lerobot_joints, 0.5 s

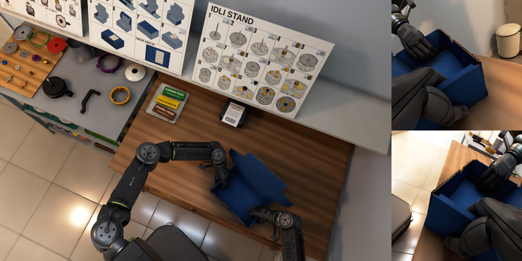R joints 60 39 -76 77 107 -71 -58, 485 -143 819, -25 -2 -97, 0 100 -3, 5, tips 16 30 103, 17 47 104, 4 48 103, -11 50 101, -24 52 91. L joints 72 28 -94 69 120 -66 -63, 495 76 820, -26 5 -97, 10 99 3, 5, tips 14 -32 104, 18 -49 105, 3 -49 105, -10 -49 101, -24 -48 92. Torso joints 711. Base. Camera 250 -7 2122, 27 24 -93, 67 -74 0
{"right_j1.pos": 60.3, "right_j2.pos": 39.3, "right_j3.pos": -75.7, "right_j4.pos": 76.9, "right_j5.pos": 107.2, "right_j6.pos": -71.3, "right_j7.pos": -58.0, "right_grip.pos": 7, "right_thumb_x.pos": 15.8, "right_thumb_y.pos": 29.9, "right_thumb_z.pos": 103.5, "right_index_x.pos": 17.3, "right_index_y.pos": 47.3, "right_index_z.pos": 104.4, "right_middle_x.pos": 3.9, "right_middle_y.pos": 48.2, "right_middle_z.pos": 103.5, "right_ring_x.pos": -10.8, "right_ring_y.pos": 50.4, "right_ring_z.pos": 101.2, "right_little_x.pos": -23.7, "right_little_y.pos": 51.9, "right_little_z.pos": 91.1, "left_j1.pos": 72.3, "left_j2.pos": 28.1, "left_j3.pos": -94.5, "left_j4.pos": 68.6, "left_j5.pos": 120.0, "left_j6.pos": -65.8, "left_j7.pos": -62.9, "left_grip.pos": 6, "left_thumb_x.pos": 14.4, "left_thumb_y.pos": -31.6, "left_thumb_z.pos": 103.8, "left_index_x.pos": 17.6, "left_index_y.pos": -49.3, "left_index_z.pos": 104.9, "left_middle_x.pos": 2.9, "left_middle_y.pos": -49.4, "left_middle_z.pos": 104.7, "left_ring_x.pos": -10.3, "left_ring_y.pos": -49.2, "left_ring_z.pos": 101.2, "left_little_x.pos": -24.1, "left_little_y.pos": -47.7, "left_little_z.pos": 91.6, "t1.pos": 711.2, "forward.pos": 0.0, "left.pos": 0.0, "turn_left.pos": 0.0}

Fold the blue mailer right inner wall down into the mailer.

{"right_j1.pos": 64.8, "right_j2.pos": 34.4, "right_j3.pos": -80.6, "right_j4.pos": 73.1, "right_j5.pos": 110.7, "right_j6.pos": -73.0, "right_j7.pos": -59.5, "right_grip.pos": 0, "right_thumb_x.pos": 13.9, "right_thumb_y.pos": 41.8, "right_thumb_z.pos": 99.5, "right_index_x.pos": 17.4, "right_index_y.pos": 42.0, "right_index_z.pos": 102.3, "right_middle_x.pos": 3.9, "right_middle_y.pos": 47.6, "right_middle_z.pos": 103.1, "right_ring_x.pos": -10.9, "right_ring_y.pos": 50.3, "right_ring_z.pos": 101.1, "right_little_x.pos": -23.0, "right_little_y.pos": 51.6, "right_little_z.pos": 91.1, "left_j1.pos": 73.4, "left_j2.pos": 34.9, "left_j3.pos": -96.1, "left_j4.pos": 75.7, "left_j5.pos": 121.3, "left_j6.pos": -62.9, "left_j7.pos": -59.5, "left_grip.pos": 0, "left_thumb_x.pos": 14.1, "left_thumb_y.pos": -44.6, "left_thumb_z.pos": 98.8, "left_index_x.pos": 17.4, "left_index_y.pos": -43.9, "left_index_z.pos": 103.1, "left_middle_x.pos": 3.1, "left_middle_y.pos": -47.0, "left_middle_z.pos": 103.8, "left_ring_x.pos": -10.0, "left_ring_y.pos": -48.0, "left_ring_z.pos": 100.5, "left_little_x.pos": -22.8, "left_little_y.pos": -46.8, "left_little_z.pos": 91.0, "t1.pos": 710.4, "forward.pos": 0.0, "left.pos": 0.1, "turn_left.pos": 0.0}
